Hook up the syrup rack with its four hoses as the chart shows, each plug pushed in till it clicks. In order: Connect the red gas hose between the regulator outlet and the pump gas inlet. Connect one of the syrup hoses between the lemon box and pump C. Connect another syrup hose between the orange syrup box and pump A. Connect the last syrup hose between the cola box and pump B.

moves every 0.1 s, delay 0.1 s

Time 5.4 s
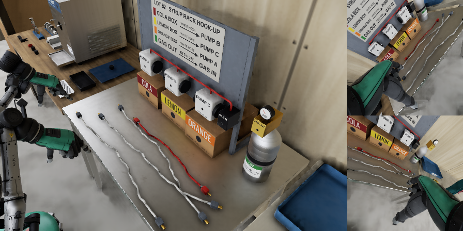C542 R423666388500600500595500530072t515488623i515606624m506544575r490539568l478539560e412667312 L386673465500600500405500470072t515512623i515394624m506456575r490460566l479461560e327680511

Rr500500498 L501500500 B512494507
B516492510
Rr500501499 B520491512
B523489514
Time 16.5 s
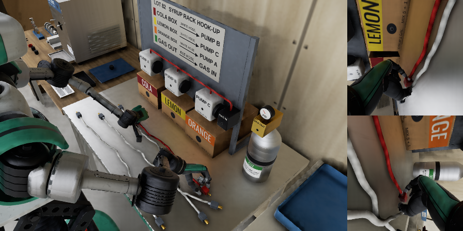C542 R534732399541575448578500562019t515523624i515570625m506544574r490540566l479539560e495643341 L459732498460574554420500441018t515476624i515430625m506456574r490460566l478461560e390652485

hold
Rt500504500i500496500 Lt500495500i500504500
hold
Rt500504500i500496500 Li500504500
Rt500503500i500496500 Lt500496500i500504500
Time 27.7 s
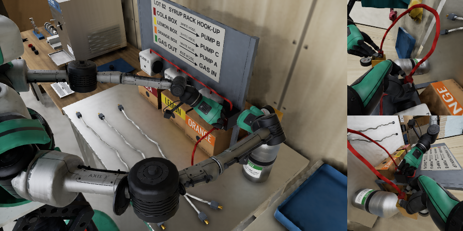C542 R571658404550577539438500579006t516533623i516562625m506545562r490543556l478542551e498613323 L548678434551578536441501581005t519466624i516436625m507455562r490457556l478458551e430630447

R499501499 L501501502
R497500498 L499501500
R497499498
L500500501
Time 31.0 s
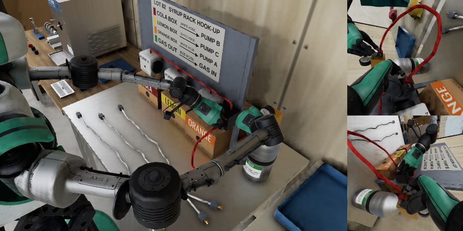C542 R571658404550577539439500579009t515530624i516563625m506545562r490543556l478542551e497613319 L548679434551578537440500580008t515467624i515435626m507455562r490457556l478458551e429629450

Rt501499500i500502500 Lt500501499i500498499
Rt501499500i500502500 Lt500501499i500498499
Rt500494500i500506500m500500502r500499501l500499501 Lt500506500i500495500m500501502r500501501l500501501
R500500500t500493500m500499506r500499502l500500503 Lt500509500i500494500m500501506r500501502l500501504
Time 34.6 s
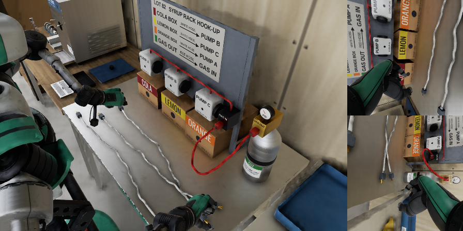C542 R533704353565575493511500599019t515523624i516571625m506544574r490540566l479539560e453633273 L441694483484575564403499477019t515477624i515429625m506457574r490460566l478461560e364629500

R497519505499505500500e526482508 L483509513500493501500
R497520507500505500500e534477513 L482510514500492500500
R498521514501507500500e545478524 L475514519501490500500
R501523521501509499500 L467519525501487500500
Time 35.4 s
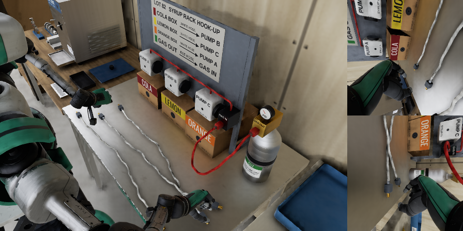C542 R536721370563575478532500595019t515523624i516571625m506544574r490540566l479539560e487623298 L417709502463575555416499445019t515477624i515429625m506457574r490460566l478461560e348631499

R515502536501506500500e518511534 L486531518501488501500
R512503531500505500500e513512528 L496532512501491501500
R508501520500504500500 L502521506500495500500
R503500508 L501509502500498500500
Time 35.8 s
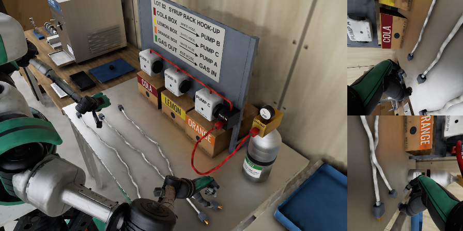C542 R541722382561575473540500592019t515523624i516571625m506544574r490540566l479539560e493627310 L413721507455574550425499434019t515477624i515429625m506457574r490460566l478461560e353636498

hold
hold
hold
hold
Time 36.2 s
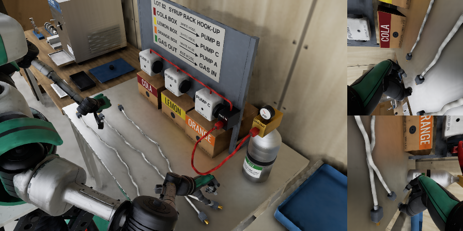C542 R541721382561575473540500592019t515523624i516571625m506544574r490540566l479539560e493627311 L413721507455574550425500434019t515477624i515429625m506457574r490460566l478461560e353637498

R501500500
R502500500
R502500500
hold
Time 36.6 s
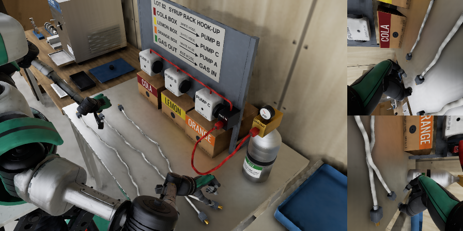C542 R542722383561575473540500592019t515523624i516571625m506544574r490540566l479539560e493627311 L414721507455574550425500434019t515477624i515429625m506457574r490460566l478461560e353637498

hold
R501509499500499500500 L500510499
R502518498e498514502 L501520498500499499500
R502521499 L501520497
R502517500 L501515498
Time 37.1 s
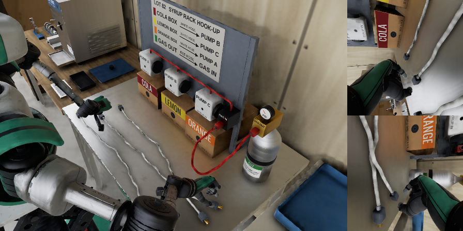C542 R542727382561575474540500592019t515523624i516571625m506544574r490540566l479539560e493632312 L414727507455574550426500433019t515477624i515429625m506457574r490460566l478461560e356639498

R501513501 L500513498
R500511499 L499512499
R500506500
L500502500
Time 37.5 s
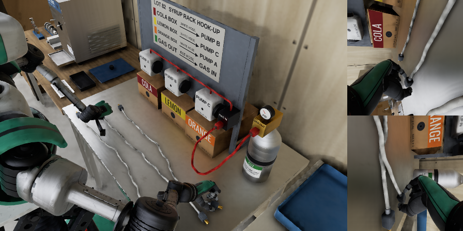C542 R543732382561575474539500592019t515523624i516571625m506544574r490540566l479539560e493634314 L414732506455574550426500433019t515477624i515429625m506457574r490460566l478461560e357642497

hold
hold
Rt500502500i500498500 Lt500498500i500503500
Rt500504500i500496500 Lt500496500i500505500
Ri499496500 Li500505500
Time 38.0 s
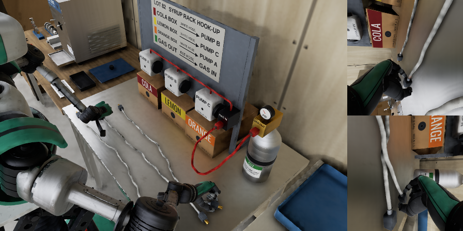C542 R543732382561575474539500592016t516525624i516569625m506544574r490540566l479539560e493634314 L414732506455574550426500433016t515475624i515431625m507457574r490460566l478461560e357642497

Rt499503500i499495500 Lt500497500i500505500
Rt499503500i500495500 Lt500497500i501505500
Rt500503500i501495500 Lt500497500i501505500
Rt500503500i501495500 Lt499497500i500505500
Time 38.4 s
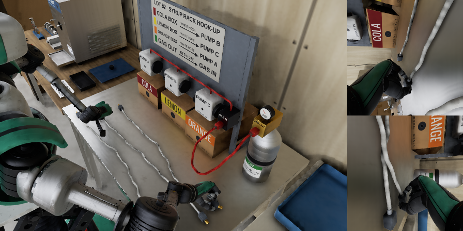C542 R543732382561575474539500592010t515528624i515564626m507544574r490540566l479539560e493634314 L414732506455574550426500433010t515472624i516437626m507457574r490460566l478461560e357642497

Rt501506499i501492498l500500499 Lt500494499i500508498
Rt502522492i503477490m500500498r500500498l500500498 Lt502477492i504523490m500500498r500500498l501500498
Rt505537483i507465481m500500497r500500497l501500497 Lt505462482i508536480m500500497r500500497
Rt505541479i508462478m500500497r500500497 Lt506458478i508538477m500500497r500500497l501500497
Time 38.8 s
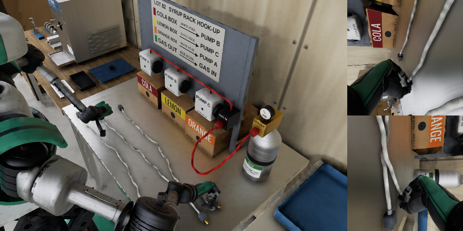C542 R543732382561575474539500592007t515530624i515560625m507544572r490540564l479539558e493634314 L414732506455574550426500433007t515470624i516440625m507457572r490460564l479461558e357642497

Rt505541479i508462478m500500497r500500497l501501497 Li508539477m500500497r500500497
Ri508461477m500500497r500500497 Lt506459479m500500497r500500497l501500497
Ri508461477m500500497r500500497l500500498 Lm500500497r500500497
Rm500500497r500500497l500500498 Li509540476m500500497r500500497l500500498
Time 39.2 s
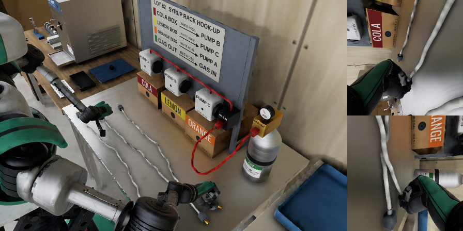C542 R543732382561575474539500592006t515531624i516561625m507544569r490540561l479540555e493634314 L414732506455574550426500433006t515469624i515439625m507456568r490460561l479461555e357642497

R498498499 L501497500500501500500m500500497r500499497l500500498
R489489493m500500497r500501497l500501498 L504487501500504500500e498491503
R478479486 L509477502500508500500m500500497r500499498l500499498
R468474479t506540479m500500497l500501498 L515475503500511500500
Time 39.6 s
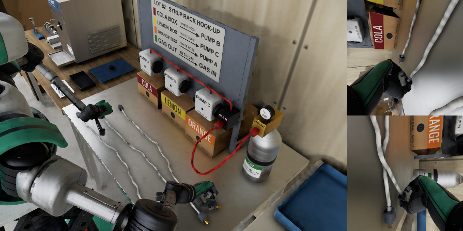C542 R538728379561575474539500592006t515531624i516561625m507544565r490541557l478540552e492632309 L416727507458574552422500438006t515469624i515439625m507456565r490459558l479461553e356639498

R463472476 L520478504500514500500
R462469476m500501498r500501499l500501499 L523482505500515500500m500499499r499499499l500499499
R466465480 L523485505500516500500
R476459487 L523488504500516500500
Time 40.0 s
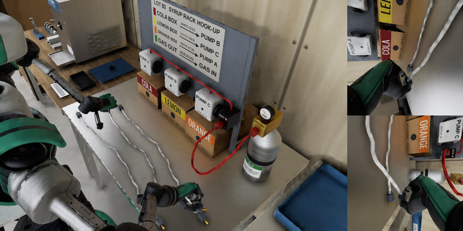C542 R523715370561575474539500592007t515531624i516561625m507545563r490542556l478541551e482626293 L425720509470574560410500456007t515469624i515439625m507455563r490458556l478459551e353634499

R486454495r499502499 L523489502500516500500r500499499l500499499
R494450503 L524491499500516499500
R499449509 L524493497500515499500e503493502
R503449514500499500500 L524494497500515500500
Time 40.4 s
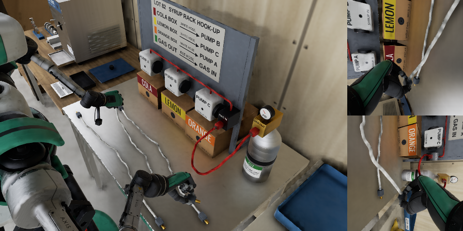C542 R519694371561575474539500592007t515531624i516561625m507545563r490543556l478542551e474621284 L436716509485574565403500477007t515469624i515439625m507455563r490457556l478458550e354632499

R504450518500497500500 L525495496500516500500
R503453523500494500500 L524496495500516500500
R501458528500491500500 L523496494500516499500
R497466534500488500500 L524495492500516499500
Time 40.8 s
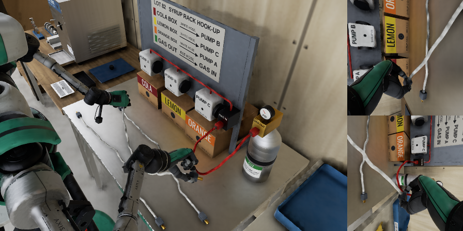C542 R520675380563575479531500595007t515531624i516561625m507545563r490543556l478542551e475620285 L447714507500574568400500500007t515469624i515439625m507455563r490457556l478458550e356630500

R492474540500485500500 L524494491499516500500
R489482543500482500500 L524495490499515500500
R488487543500481500500 L524497489500515500500e512495501
R491490541501482500500 L524497489500516500500e513494501
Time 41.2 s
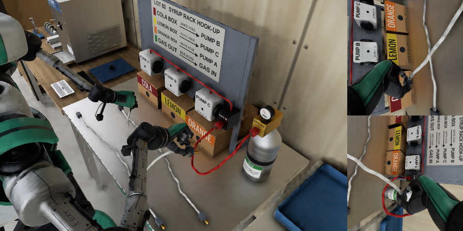C542 R517666398566575495508500600007t515531624i516561625m507545563r490543556l478542551e483619293 L458712502515574566403500522007t515469624i515439625m507455563r490457556l478458550e360629500

R493492539501481500500 L525496489500516500500e512494501
R495496539501481500500e515494523 L524497489499516499500e513496500
R497498541501481500500 L524497489499516499500
R500501542500481500500 L525497491500516500500
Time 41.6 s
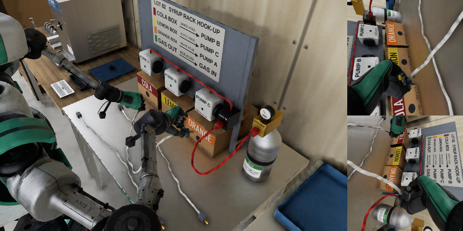C542 R514664416565575513480500598007t515531624i516561625m507545563r490543556l478542551e490616303 L469711497530574560411500545007t515469624i515439625m507455563r490457556l478458550e366627500

R503504542500481500500 L526498490500515500500
R506505541501482500500 L527498490500515500500
R509506541501482500500 L527499490499516500500
R514505540500483500500 L529499491499516500500
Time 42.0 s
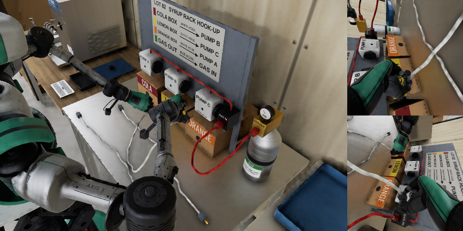C542 R516666435559575530455500589007t515531624i516561625m507545563r490543556l478542551e496615317 L481711493543574552423500564007t515469624i515439625m507455563r490457556l478458550e375625499

R518503539500485500500 L530500492500515500500
R519501534501488500500 L528500493500513500500
R516502527501491500500 L523500494500511500500
R509501514501495500500t507540479e502504516 L513499496500507500500
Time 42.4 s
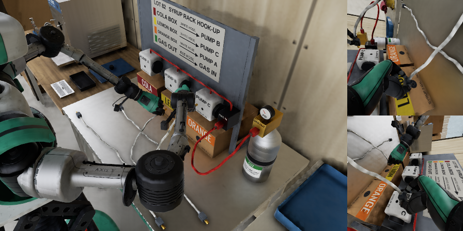C542 R524667450553575540440500580007t515531624i516561625m507545563r490543556l478542551e499616331 L493711490552574542437500578007t515469624i515439625m507455563r490457556l478458550e387623496

R502500504
hold
hold
hold
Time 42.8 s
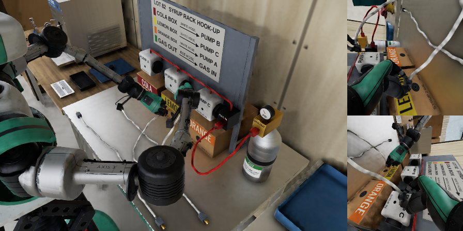C542 R524667451552574541438500579007t515531624i516561625m507545563r490543556l478542551e499616332 L494711489553574541439500579007t515469624i515439625m507455563r490457556l478458550e388623495

hold
R501500500
L500500500
L500500500
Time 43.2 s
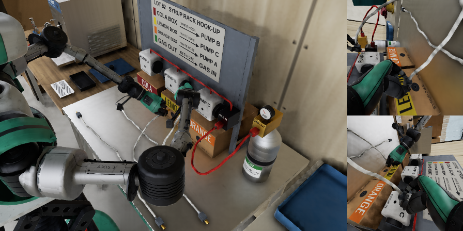C542 R525667451552574541438500579007t515531624i516561625m507545563r490543556l478542551e499616332 L494711489553574541439500579007t515469624i515439625m507455563r490457556l478458550e388623495

L500500500
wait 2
R500508500499500501500 L501509501499499500500
R501517501499501501500 L501518502499499501500
R502523501499501501500 L502523503498499502500
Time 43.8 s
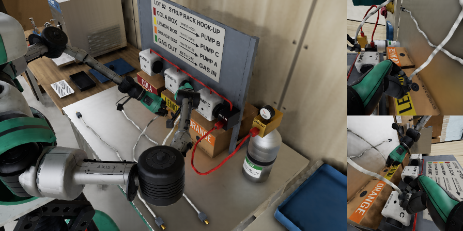C542 R524670451552575541439500579007t515531624i516561625m507545563r490543556l478542551e499617333 L494714489552575541438500578007t515469624i515439625m507455563r490457556l478458550e389626494

R503521501499501501500 L504521504498499502500
R504514502 L503516505
R505506502 L503508504
R505502502 L503503503
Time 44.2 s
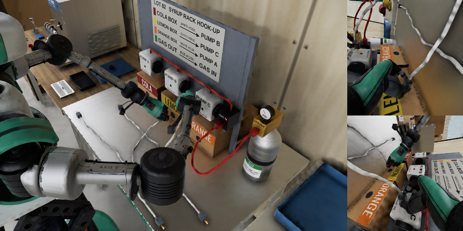C542 R526677452552576539439500580007t515531624i516561625m507545563r490543556l478542551e500620335 L495722491550577540437500578007t515469624i515439625m507455563r490457556l478458550e392631492

R502501502
R501501501 L501500500
hold
hold
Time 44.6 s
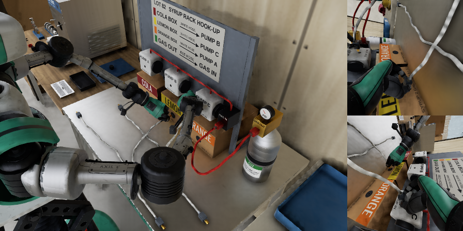C542 R527678452552576539440500580007t515531624i516561625m507545563r490543556l478542551e500621336 L496722492550577540437500578007t515469624i515439625m507455563r490457556l478458550e393632492

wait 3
R499499500 L500499500
hold
hold
R500499500 L499499499
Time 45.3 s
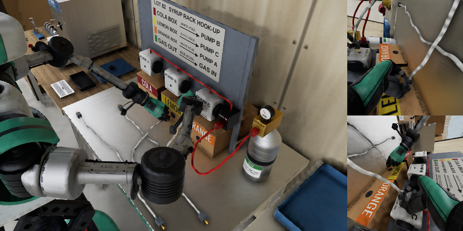C542 R527678452552576539439500580007t515531624i516561625m507545563r490543556l478542551e500621336 L496722492550577540437500578007t515469624i515439625m507455563r490457556l478458550e393632492

hold
L500499500
hold
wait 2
Rt508540479
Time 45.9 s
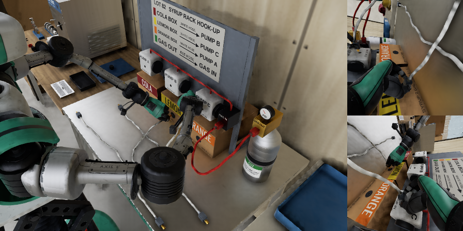C542 R527678452552576539439500580007t515531624i516561625m507545563r490543556l478542551e500621336 L496722492550577540437500578007t515469624i515439625m507455563r490457556l478458550e392632492

hold
R501501501
R502503502
R503502502 L502500501
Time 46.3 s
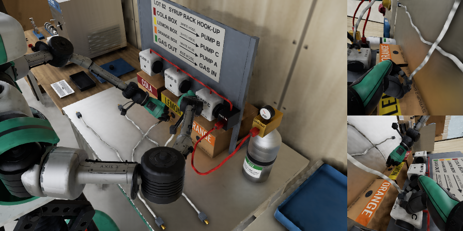C542 R528678453552576539439500580007t519531624i516561625m507545563r490543556l478542551e500621337 L496722492550577540437500578007t515469624i515439625m507455563r490457556l478458550e392632492

R502500502 L503500501
R502500502t502540479 L504500501
R501501503 L503501501
R502501503 L503501501
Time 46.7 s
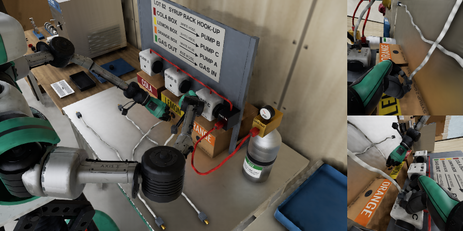C542 R528679454552576539439500580007t519531624i516561625m507545563r490543556l478542551e500622338 L498722492550577540437500578007t515469624i515439625m507455563r490457556l478458550e394632491

R502501502 L503500500
R502500502 L502499501
R503500502 L501499502
R504500502 L502500503
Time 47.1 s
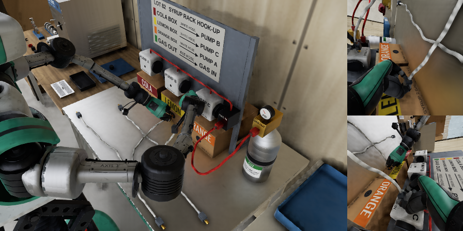C542 R529679454551576539439500580007t519531624i516561625m507545563r490543556l478542551e500622339 L498722492550577540437500578007t516469624i515439625m507455563r490457556l478458550e395632490

R504499502 L503500502
R504499502
R504500502t500540479
hold
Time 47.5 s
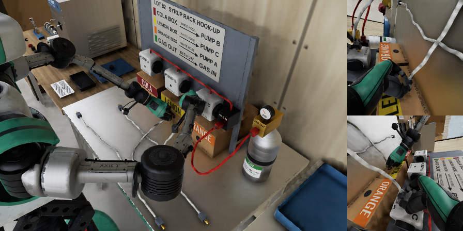C542 R529679454551576539439500580006t520531624i516561625m507545563r490543556l478542551e499622339 L499722493550577540437500578007t516469624i515439625m507455563r490457556l478458550e395632490

hold
R501500499e501495500
R497500497
R494500496
